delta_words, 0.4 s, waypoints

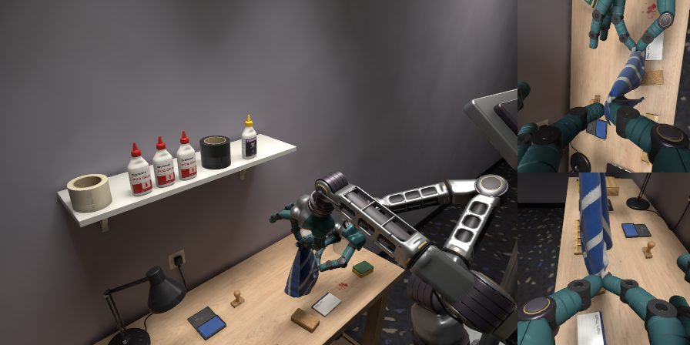R 265 978 1181, -73 53 -44, -55 -7 83, 0, tips 0 -17 233, 37 124 232, 0 10 236, -37 124 232. L 156 764 1067, -16 87 47, 62 46 -63, 0, tips 0 17 233, 37 -125 232, 0 -10 236, -37 -124 232. Camera 2103, 0 42 91, 100 1 0

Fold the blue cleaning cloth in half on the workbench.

R right 0 tipaway 0t500507497i500504499m500489495r500504498 L up 1 tipaway 0t500490496i500500500m500515493r500499500
